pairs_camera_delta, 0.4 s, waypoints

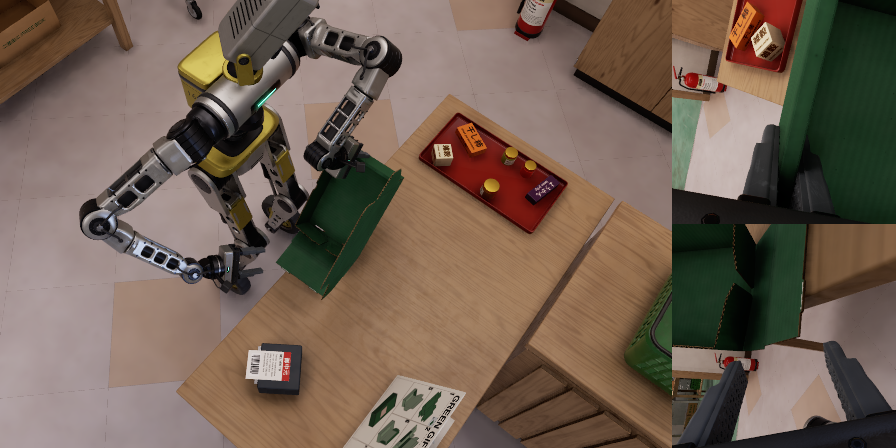R -226 108 1738, 85 -10 51, -14 90 42, 60. L 79 -188 1677, 59 -7 80, -44 81 39, 9. Base. Camera 2448, 5 -44 -90

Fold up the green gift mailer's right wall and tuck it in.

R: position x=+0 y=+25 z=+37 rotation rx=+9.6 ry=+1.6 rz=+12.9 grip=-3 | L: position x=+1 y=+0 z=+1 rotation rx=+0.8 ry=+0.7 rz=-0.3 grip=-9 | base forward=+0 left=+0 turn_left=+0.0
